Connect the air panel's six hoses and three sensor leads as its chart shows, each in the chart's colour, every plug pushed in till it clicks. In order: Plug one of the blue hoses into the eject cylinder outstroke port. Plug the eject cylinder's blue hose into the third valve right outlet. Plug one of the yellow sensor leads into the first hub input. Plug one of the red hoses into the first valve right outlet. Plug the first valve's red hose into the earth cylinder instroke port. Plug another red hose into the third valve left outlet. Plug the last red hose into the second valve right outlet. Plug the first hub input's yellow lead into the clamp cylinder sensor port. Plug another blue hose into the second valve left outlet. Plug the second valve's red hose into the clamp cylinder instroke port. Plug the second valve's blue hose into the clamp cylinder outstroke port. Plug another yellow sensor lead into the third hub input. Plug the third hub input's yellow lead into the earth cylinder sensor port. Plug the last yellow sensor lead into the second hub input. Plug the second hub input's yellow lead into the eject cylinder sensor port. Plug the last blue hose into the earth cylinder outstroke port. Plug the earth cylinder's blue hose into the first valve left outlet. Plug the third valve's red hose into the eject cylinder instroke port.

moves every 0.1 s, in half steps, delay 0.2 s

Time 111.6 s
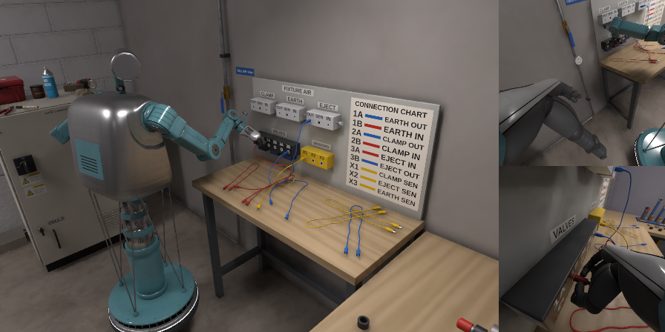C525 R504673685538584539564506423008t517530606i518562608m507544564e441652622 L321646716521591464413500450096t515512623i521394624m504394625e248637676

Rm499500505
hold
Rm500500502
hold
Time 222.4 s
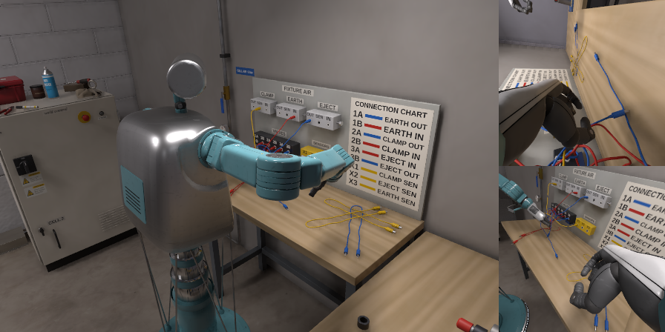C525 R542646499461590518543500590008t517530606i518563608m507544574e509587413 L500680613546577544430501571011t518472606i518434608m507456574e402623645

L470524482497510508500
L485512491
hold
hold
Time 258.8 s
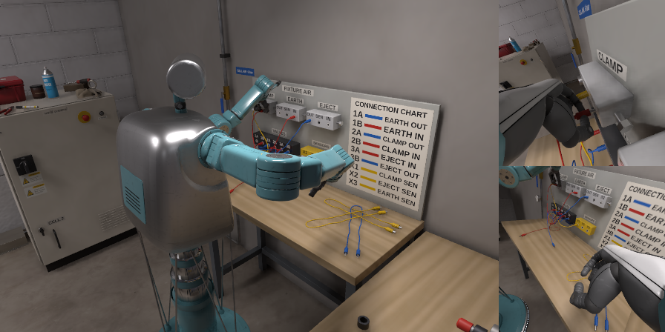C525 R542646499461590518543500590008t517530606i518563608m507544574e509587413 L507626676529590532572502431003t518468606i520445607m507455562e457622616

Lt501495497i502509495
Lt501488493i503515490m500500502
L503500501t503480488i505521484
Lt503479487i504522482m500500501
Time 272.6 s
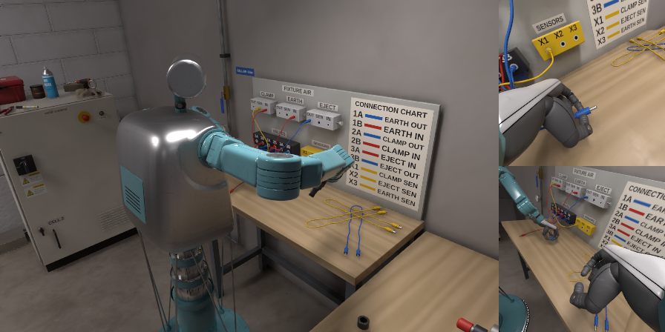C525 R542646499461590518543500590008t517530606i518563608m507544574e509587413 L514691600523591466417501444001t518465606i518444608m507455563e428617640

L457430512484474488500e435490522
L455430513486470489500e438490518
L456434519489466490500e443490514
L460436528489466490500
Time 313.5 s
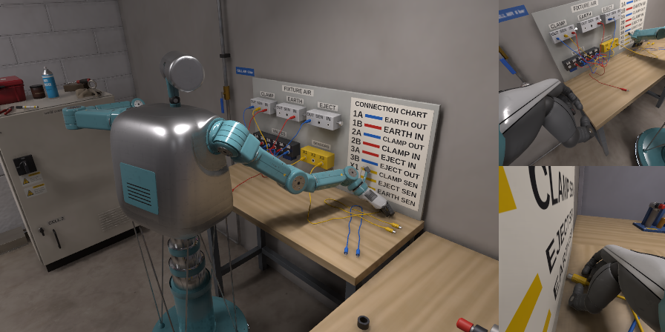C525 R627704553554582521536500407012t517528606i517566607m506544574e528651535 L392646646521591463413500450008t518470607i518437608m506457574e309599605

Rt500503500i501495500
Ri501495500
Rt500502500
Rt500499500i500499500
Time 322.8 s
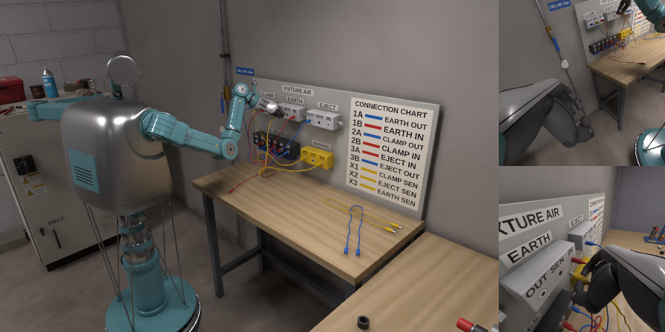C525 R526623644546576545569501428003t518533606i518558608m507545563e463638595 L328646690521591463413500451008t518470607i518437608m506457574e243599648

R503504501491506504500
hold
hold
hold
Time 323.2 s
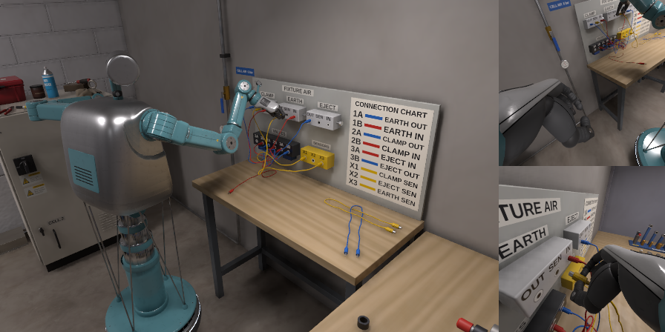C525 R527625643545582536564498424003t518533606i518558608m507545563e463635597 L328646690521591463413500451008t518470607i518437608m506457574e244599648

hold
hold
R506502504499494503500
R513504510497490503500
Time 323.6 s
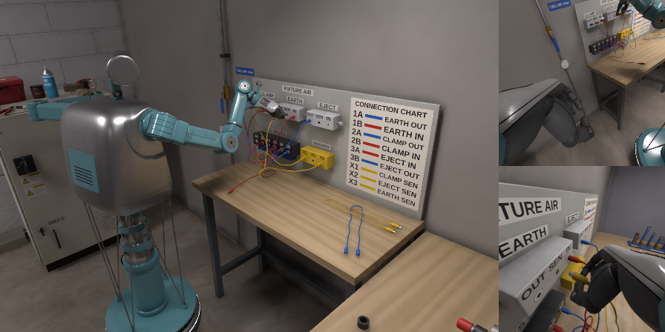C525 R527625643545582536564498424003t518533606i518558608m507545563e463635597 L328646690521591463413500451008t518470607i518437608m506457574e244599648

R518506512497486503500
R517506514497484503500
R514504511497488503500
R511502510
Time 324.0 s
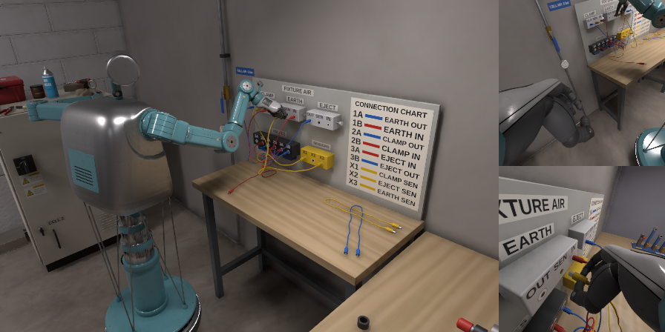C525 R529626645540584538570498429003t518533606i518558608m507545563e465634597 L328646690521591463413500451008t518470607i518437608m506457574e244599648

R510498509
R508498508499500503500
R506498504495500504500
R504498505493500505500
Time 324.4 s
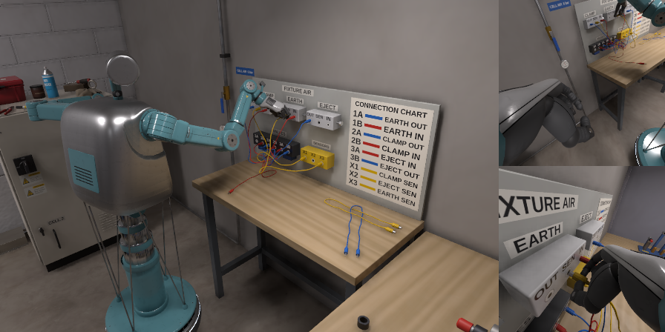C525 R532626647538584538573498431003t518533606i518558608m507545563e465631598 L328646690521591463413500451008t518470607i518437608m506457574e244599648

R503498503495500504500t500503498i501495497
Rt500504498i501494496
Rt501505498i502493496
Rt501506497i501492496
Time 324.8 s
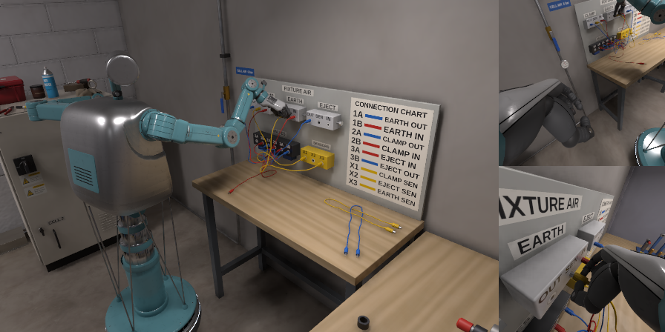C525 R532626647535587535573499431003t518534606i518558608m507545563e465629599 L328646690521591463413500451008t518470607i518437608m506457574e244599648

Rt501507497
Rt501510495i502489494m500500501
R500500504t503518490i504482488
Rt503522486i505478484
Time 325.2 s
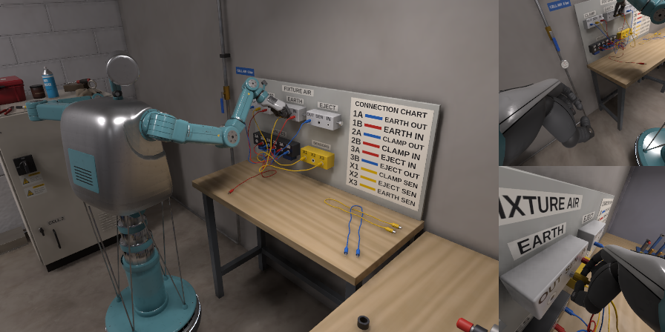C525 R532626647535587535573499431003t518534606i518558607m507545563e466629599 L328646690521591463413500451008t518470607i518437608m506457574e244599648

Rt503522487
Rt503523487i505477484m500500499
R501498506
R502500510
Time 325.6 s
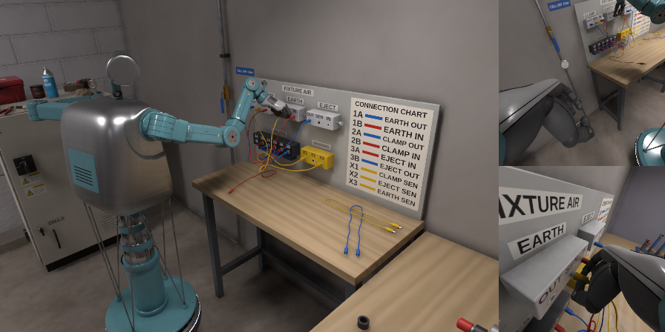C525 R532626647535587535573499431001t518535605i518558607m507545563e465629599 L328646689521591463413500451008t518470607i518437608m506457574e244599648

R505500511
R506500515
R509500516i506476482
R510500518
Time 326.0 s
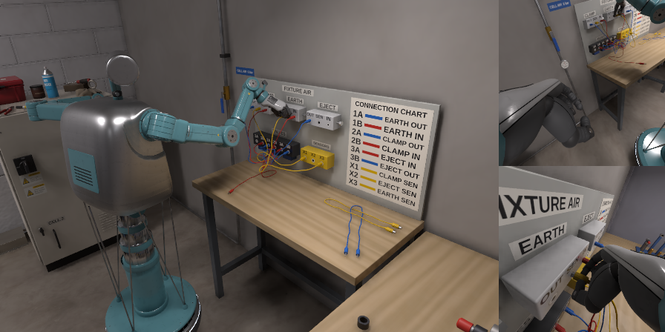C525 R533626648535587535572499431001t517536605i518558608m507545563e465628600 L328646689521591463413500451008t518470607i518437608m506457574e244599648

R511500519
R511500521t505522486i505477484
R511502521
hold
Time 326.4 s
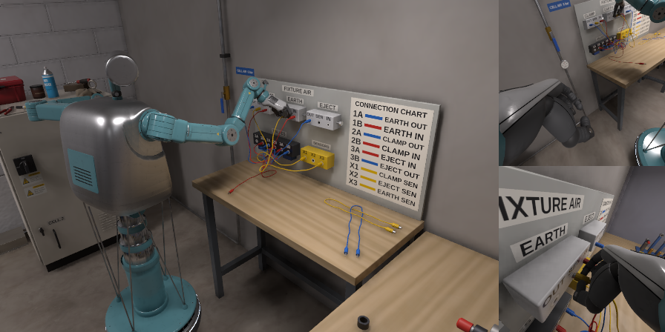C525 R534626648535587535572499431000t515536605i518559608m507545563e465627600 L327646689521591463413500451008t518470607i518437608m506457574e243599648

hold
hold
R504502509500498500500t504511494i503486493
R500502500500500500500t501500500i500499500
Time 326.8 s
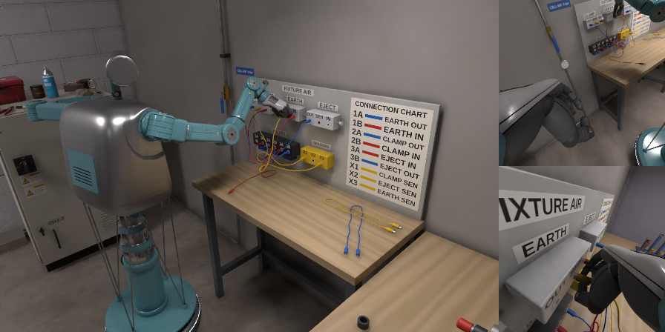C525 R534626649535587535572499431000t513537604i518559608m507545563e465627600 L327646689521591463413500451008t518470607i518437608m506457574e244599648

R500502500t500499500i500501500
Rt500499500i500501500
R503502501t500498501i500501499
Rt500497500i500501499
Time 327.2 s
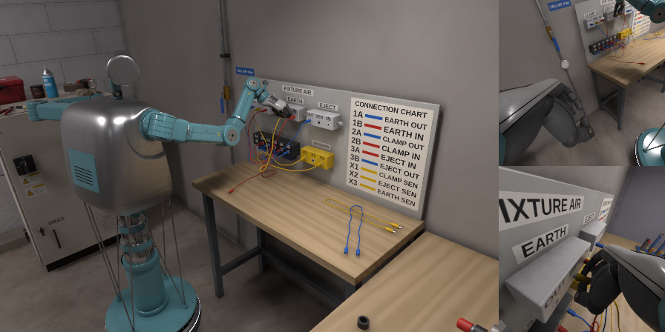C525 R534626649535587535572499430003t513535605i518561608m507545563e465628600 L328646690521591463413500450008t518470607i518437608m506457574e243599648

Rt500496501i500503500
Ri500502500
R499500498500502500500t500498500m500500501
R496498495500512500500t500501499i499502500
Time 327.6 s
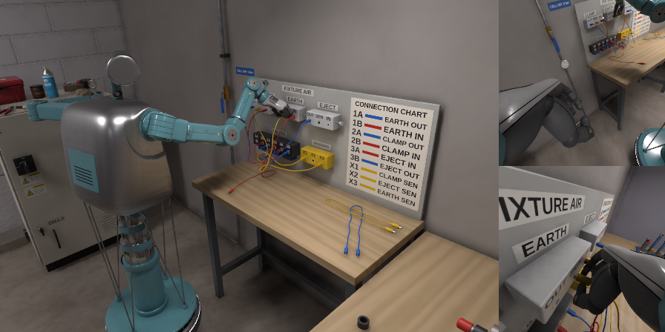C525 R534626649535587535572499431008t513531606i518563608m507545563e466627600 L328646690521591463413500451008t518470607i518437608m506457574e244599648

R490496493500520500500
R491496495500518500500
Rt501500500m500499501
Rt503499501m500499505
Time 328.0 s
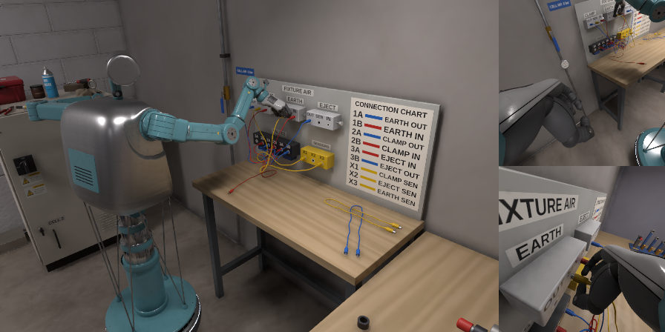C525 R533625648539587531564499424008t513532605i517565608m507545563e465626602 L328646690521591463413500451008t518470607i518437608m506457574e244599648

Ri500499500m500500506
Rt503498501m500500506
Rt503504501i501495500m500500507
Rt502504501i501495500
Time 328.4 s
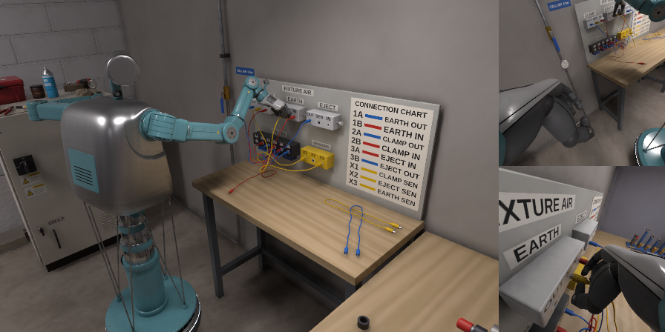C525 R533625647539587531564499423008t516531606i518564608m507544569e464626602 L328646690521591463413500451008t518470607i518437608m506457574e244599648

Ri501495500
Rt500497500i500495500
Rt500499499i500498499
Rt501503497i501496497m500500497
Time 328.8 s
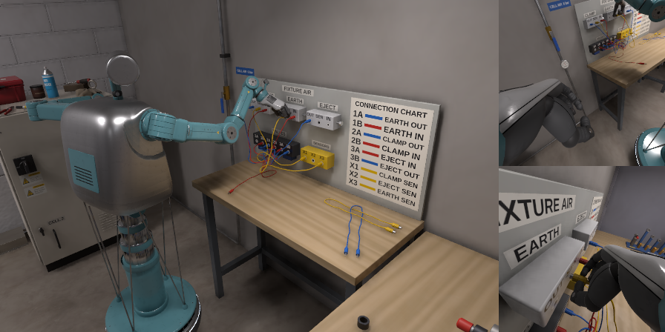C525 R533625647539587531564499423004t518533607i518559608m507544574e464626602 L328646690521591463413500451008t518470607i518437608m506457574e244599648

Rt501508496i501494496
Rt501508496m500500497
Rt500509497i501492497m500500497
Rm500500497
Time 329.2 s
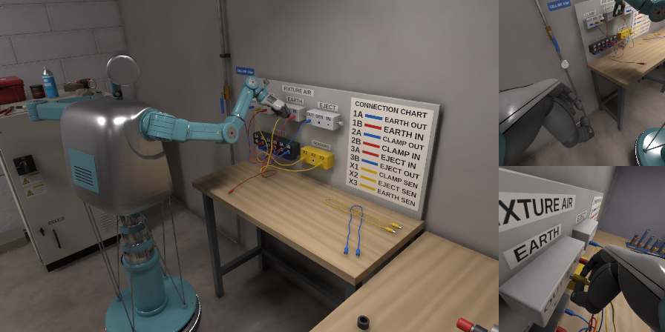C525 R533625648539587531564499423003t518533606i518558607m507544572e465626602 L328646690521591463413500451008t518470607i518437608m506457574e244599648

Ri502491496m500500497
Rt501509496m500500497
hold
Rm500500497
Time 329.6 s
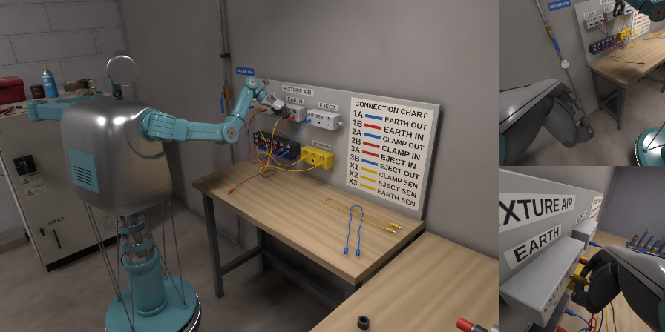C525 R533625647539587531564499423002t518534606i519558608m507544568e465626602 L328646690521591463413500451008t518470607i518437608m506457574e244599648

hold
Rt501514492i502487491m500501498
R499500503t503522486i504480485
Rt503524484i504477482m500501499
R499498503i504477483m500500498
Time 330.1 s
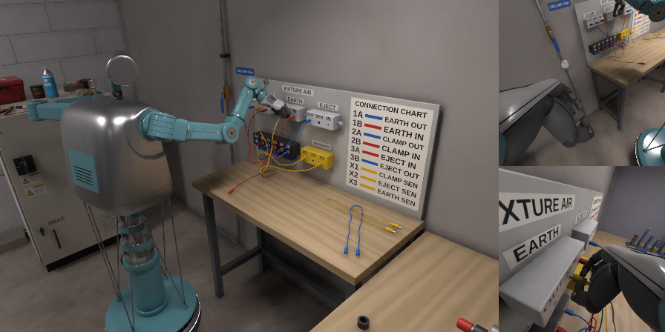C525 R533625647539587531564499423002t518534606i519558608m507545564e464626602 L328646690521591463413500451008t518470607i518437608m506457574e244599648

R499498503t503520488i504480486
R502498505t502516491i503483489m500501497
R503500507i503484489
R507500510t503518489i504482487m500500499
